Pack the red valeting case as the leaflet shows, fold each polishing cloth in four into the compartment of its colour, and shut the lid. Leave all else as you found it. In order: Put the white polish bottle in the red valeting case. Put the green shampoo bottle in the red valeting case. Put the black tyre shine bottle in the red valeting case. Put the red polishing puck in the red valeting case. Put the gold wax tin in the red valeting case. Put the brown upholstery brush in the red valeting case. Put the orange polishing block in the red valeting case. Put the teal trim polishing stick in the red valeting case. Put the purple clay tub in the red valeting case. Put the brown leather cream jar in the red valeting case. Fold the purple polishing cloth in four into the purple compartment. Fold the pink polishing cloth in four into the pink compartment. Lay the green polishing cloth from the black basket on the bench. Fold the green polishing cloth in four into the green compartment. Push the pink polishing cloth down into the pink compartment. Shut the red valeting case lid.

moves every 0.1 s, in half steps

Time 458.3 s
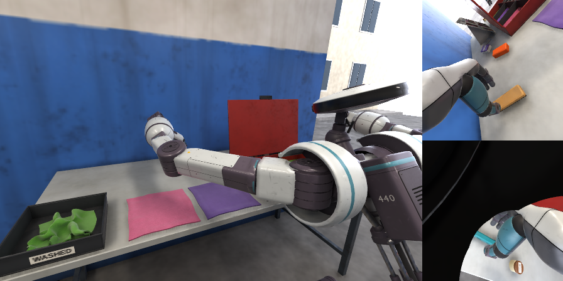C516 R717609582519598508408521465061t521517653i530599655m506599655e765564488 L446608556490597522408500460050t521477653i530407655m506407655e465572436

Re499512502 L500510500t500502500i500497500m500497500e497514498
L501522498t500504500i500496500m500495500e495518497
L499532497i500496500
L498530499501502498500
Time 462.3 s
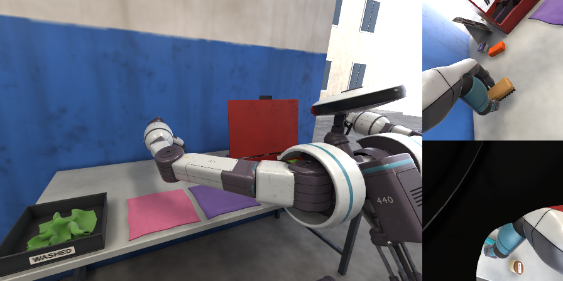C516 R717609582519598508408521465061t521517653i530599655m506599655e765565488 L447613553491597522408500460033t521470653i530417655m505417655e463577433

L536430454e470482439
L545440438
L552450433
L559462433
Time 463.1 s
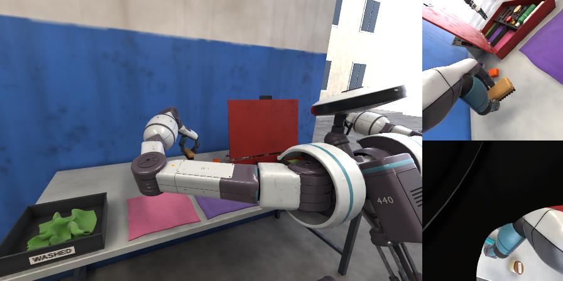C516 R717609582519598508408521465061t521517653i530599655m506599655e765565488 L471596527490597523408499460033t521470653i530417655m505417655e452573403

L580486445
L583488448
L586488450
L587490453e496492467
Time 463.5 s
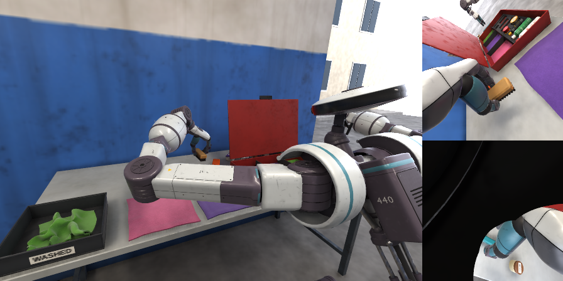C516 R717609582519598508408521465061t521517653i530599655m506599655e765565488 L489594516490597523408500460033t521470653i530417655m505417655e451573394

L588492456e496490475
L588492458e498492480
L592494460
L593492466
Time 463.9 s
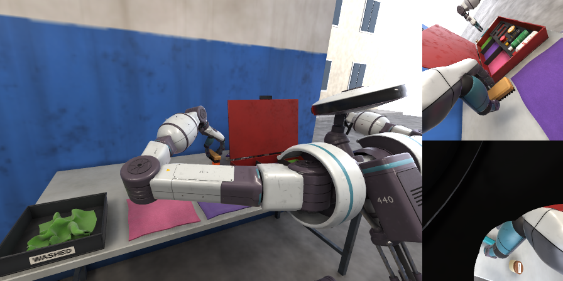C516 R717609582519598508408521465061t521517653i530599655m506599655e765565488 L508592507490597522408500460033t521470653i530417655m505417655e450571389

L595496467
L595494471
L595496476e502492520
L594498480e504490530
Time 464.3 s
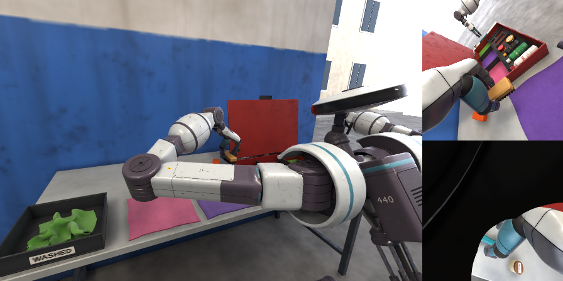C516 R717609582519598508408521465061t521517653i530599655m506599655e765565488 L528591502490597522408500460033t521470653i530417655m505417655e450571391

L595500483e505492540
L598500487e507496548
L599500492e511494557
L598502494m501506497e514492564
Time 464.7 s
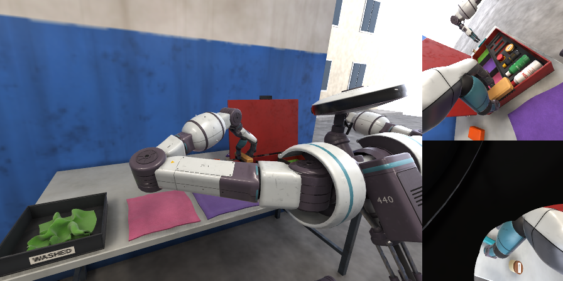C516 R717609582519598508408521465061t521517653i530599655m506599655e765565488 L549591499490597522408500460033t521470653i530417655m505417655e452569402

L596504497500500500500e518494573
L597502503e522492582
L599502504e527490585
L598504506e533490588
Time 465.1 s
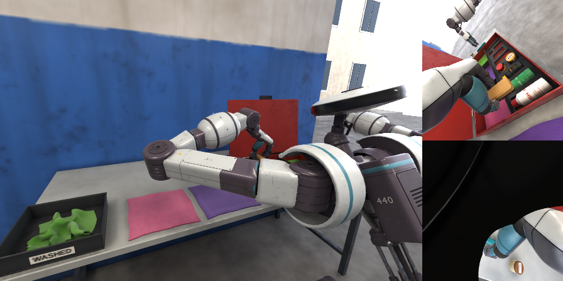C516 R717609582519598508409521465061t521517653i530599655m506599655e765565488 L569592500490597522408499460033t521470653i530417655m506417654e457567419

L597504507501500498500e537488588
L596510509
L597506512
L598508515
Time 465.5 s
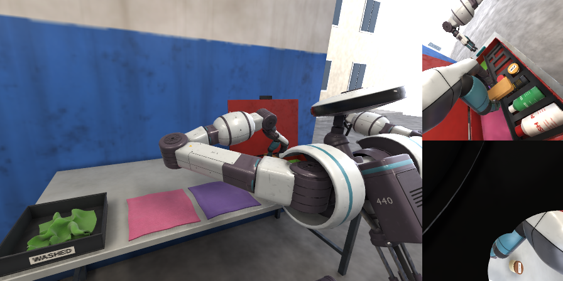C516 R717609582519598508409521465061t521517653i530599655m506599655e765566488 L590594502490597522408499460033t521470653i530417655m506417654e466565439

L597508516e562490589
L596510518e564488585
L594512517e569490581
L593516519
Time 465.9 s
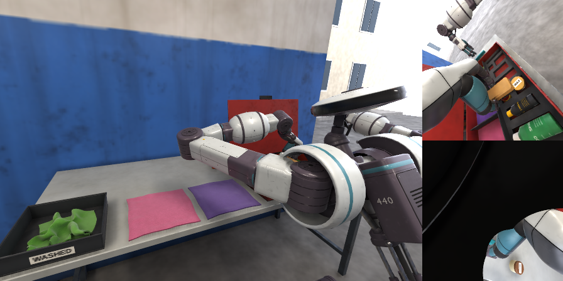C516 R717609582519598508409521465061t521517653i530599655m506599655e765566488 L610596506490597522408499460033t521470653i530417655m506417654e480563457

L591516522503498499500
L588526523
L587532522501500498500
L575544522e564518548
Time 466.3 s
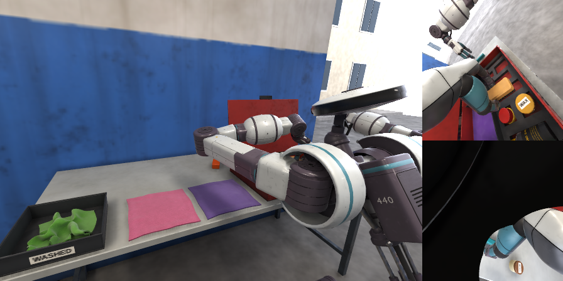C516 R717609582519598508409521465061t521517653i530599655m506599655e765565488 L627601510490597522409499459033t521470653i530417655m506417654e496564473

L558552519
L536556514
L517554507
L504544505
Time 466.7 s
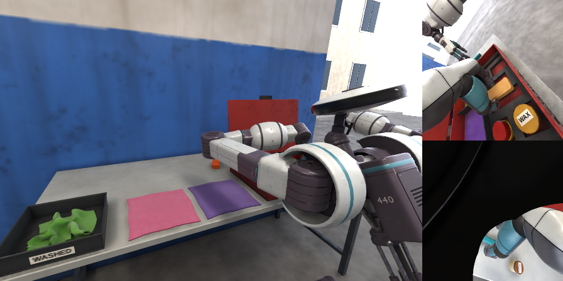C516 R717609582519598508409521465061t521517653i530599655m506599655e765565488 L636613513490597522409500459033t521470653i530417655m506417654e504570478

L502534501
L501518498
hold
hold
hold
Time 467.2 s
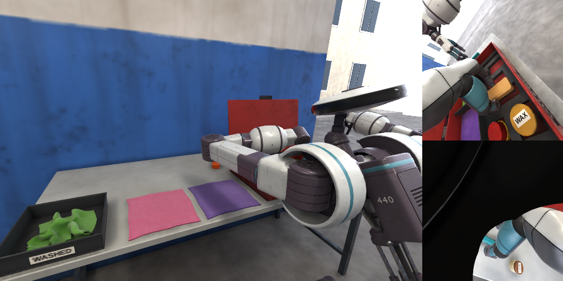C516 R717609582519598508408521465061t521517653i530599655m506599655e765565488 L636616513490597522409500459033t521470653i530417655m506417654e504573478

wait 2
L499502502
L499506502
L497508501
L498508499499500497500
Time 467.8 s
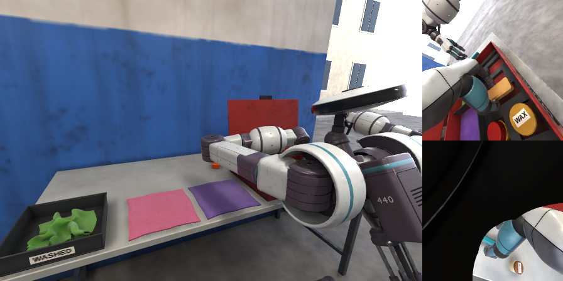C516 R717609582519598508408521465061t521517653i530599655m506599655e765565488 L636617513490597522409500459033t521470653i530417655m506417654e504574478

L500508500
L499508502
L499508502500498500500
L500508500
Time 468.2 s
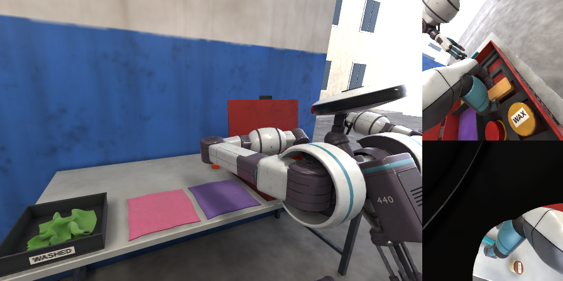C516 R717609582519598508408521465061t521517653i530599655m506599655e765565488 L636619513491597522409501459033t521470653i530417655m506417654e503576477

L500508500
L500508500
L500510500
L500508500e498500499
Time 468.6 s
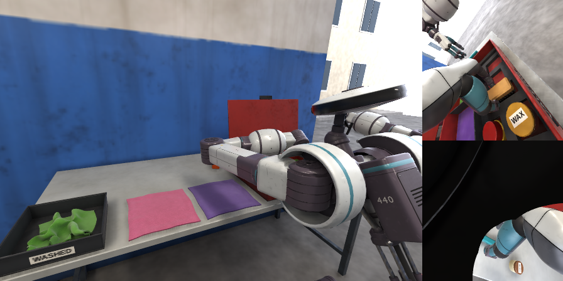C516 R717609582519598508408521465061t521517653i530599655m506599655e765565488 L636621513491597522409501459033t521470653i530417655m506417654e503577477

L500508500e498498499
L500508500t502486497i499510497m500505499
L500510500
L500508500
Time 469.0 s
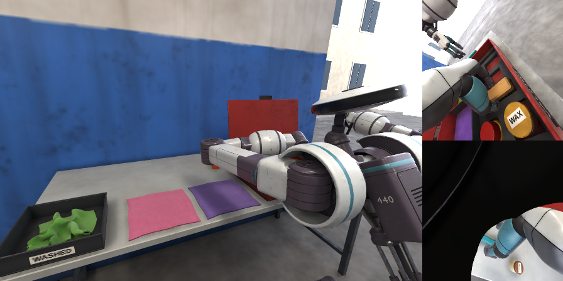C516 R717609582519598508408521465061t521517653i530599655m506599655e765565488 L636623513492597522409501459033t522471653i529418655m506417654e503578477

L498508499
L500500500
hold
hold
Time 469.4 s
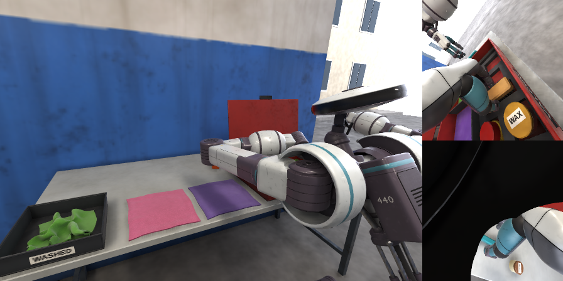C516 R717609582519598508408521465061t521517653i530599655m506599655e765565488 L636623513492597522409501459033t522471653i529418654m506417654e503578477

hold
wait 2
L499500502t501490498i500507498m500503499
Lt500497500i500502500m500501500
Lt500501500i500499500m500499500
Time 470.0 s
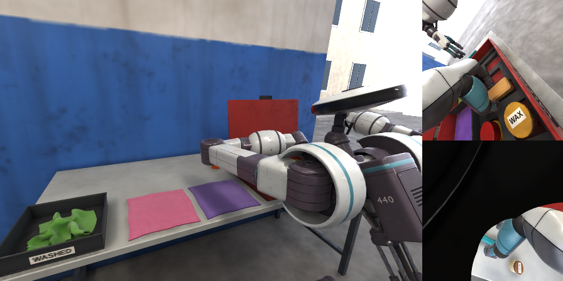C516 R717609582519598508408521465061t521517653i530599655m506599655e765565488 L636623513491597522409501459034t522472653i529417654m506417655e503578477

hold
Li500499500m500499500
Lt500501500i500499500m500499500
Lt500503500i500496500m500496500
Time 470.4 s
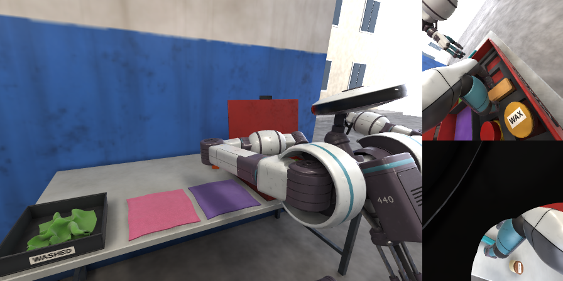C516 R717609582519598508408521465061t521517653i530599655m506599655e765565488 L636623513491597522409501459037t522473653i529416654m506415655e503578477

Lt500505500i500492500m500493500
Lt500503500i500492500m500494500
Lt500501500i500496500
Lt500498500
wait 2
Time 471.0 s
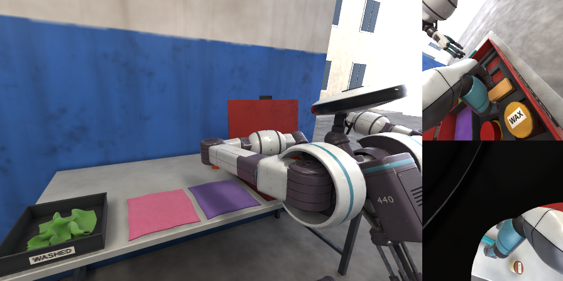C516 R717609582519598508408521465061t521517653i530599655m506599655e765565488 L636623513491597522409501459046t522475653i529409654m506409655e503578477

hold
L498488499
L498474499
L500462500
L501460498
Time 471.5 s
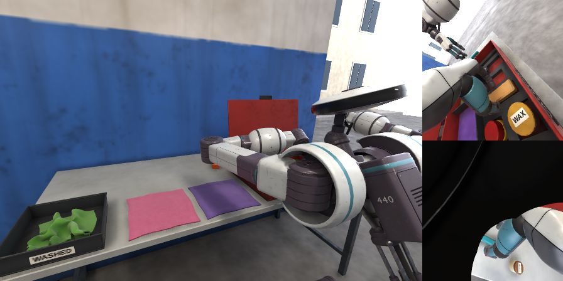C516 R717609582519598508408521465061t521517653i530599655m506599655e765565488 L636618513491597522409501459046t522475653i529409654m506409655e503575477

L501462498
L500468500
L500482500
hold
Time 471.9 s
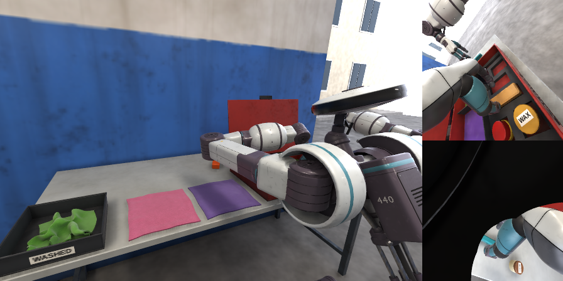C516 R717609582519598508408521465061t521517653i530599655m506599655e765565488 L636612513491597522409501459046t522475653i529409654m506409655e504571477

hold
hold
L480480498498498499500t499504500i501497500m500497500
L459460495498494499500t499507500i501493500m500493500e465472477
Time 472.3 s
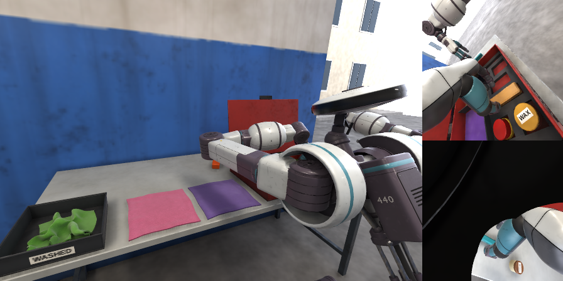C516 R717609582519598508408521465061t521517653i530599655m506599655e765565488 L633609513491597521409501458049t522476653i530407654m506408655e502571477

L439442493499490497500t499510500i500490500m500490500e451462465
L431438488499488497500t500511500i500489500m500489500e444464456
L418442490497486498500t500512500i500489500m500489500e436470447
L411456490497484498500t500512500i500489500m500489500e432478438
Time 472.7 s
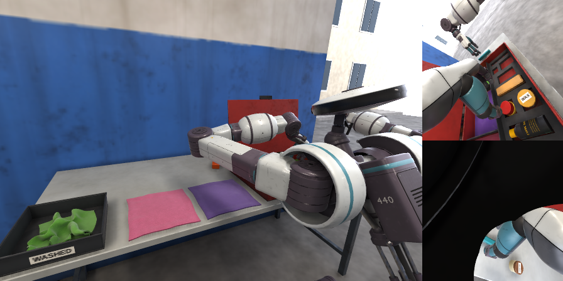C516 R717609582519598508408521465061t521517653i530599655m506599655e765565488 L618597511492598519414503449075t521489653i530394655m506394655e490564468

L403472493497480498500t500512500i500489500m500489500
L399482491495476497500t500512500i500489500m500488500
L398490490495476497500t500512500i500489500m500488500
L399490488496476495500t500510500i500491501m500489500e436498415
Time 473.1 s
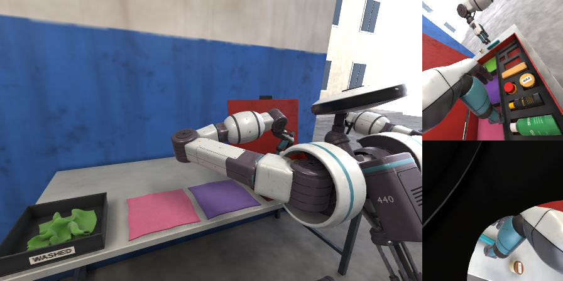C516 R717609582519598508408521465061t521517653i530599655m506599655e765564488 L597593508492598516423504436105t521505653i530379655m506380655e475563452

L399490488497476498500t500509499i500494500m500490499
L399492488497476498500i500496500
L400494489495478497500i500497499
L398494492495478497500m500499500
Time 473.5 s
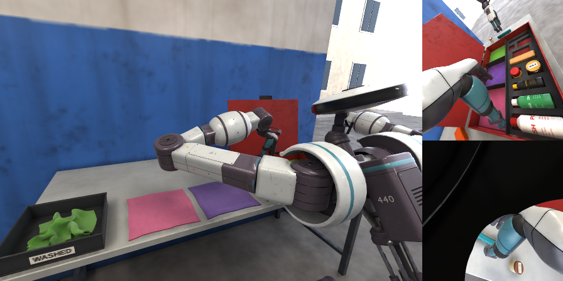C516 R717609582519598508408521465061t521517653i530599655m506599655e765564488 L575592506492599512435504424117t521511653i530375655m506372654e463564432

L399494495497478498500e458500412
L398494497498476496500e464498410
L399494500496476495500e470500416
L399496504496474495500e476502422
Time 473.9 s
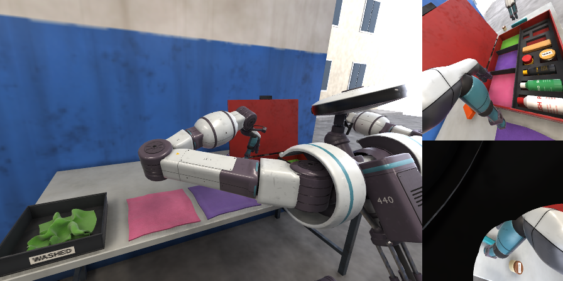C516 R717609582519598508408521465061t521517653i530599655m506599655e765565488 L553591505494600508450504414119t521512652i530373655m506372654e455565413

L399498511495472497500e481502433
L399498518497472498500e486500444
L404502530495472497500e491502463
L410500545496474495500e497502482
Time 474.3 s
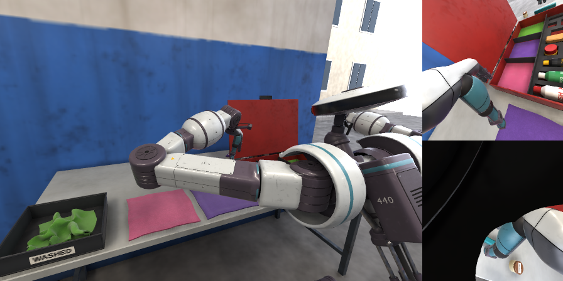C516 R717609582519598508408521465061t521517653i530599655m506599655e765565488 L533590510497600503469502405119t521512652i530373655m506372654e452565401

L418506559497478498500e500504500
L423510566498482499500e504506514
L430516573498484499500e505508524
L436522576498486499500e506512534
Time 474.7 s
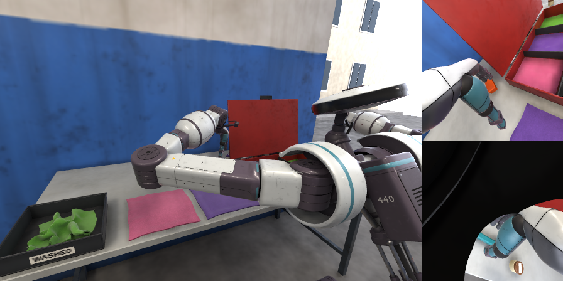C516 R717609582519598508409521465061t521517653i530599655m506599655e765564488 L517593524499600501481500402119t521512652i530373655m506372654e452567403

L440522581500486500500e509510540
L446526582500486500500e513510546
L464528588500488500500e517510556
L480536590e520514565
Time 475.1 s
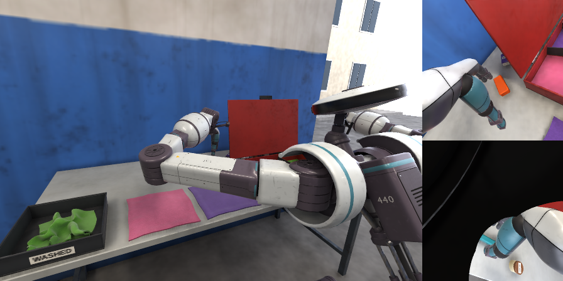C516 R717609582519598508409521465061t521517653i530599655m506599655e765565488 L507597539500600499490499401119t521512652i530373655m506372654e455569413

L504540590502498501500e525516572
L523542585e528518571
L532542573e529518565
L530544561e526518552
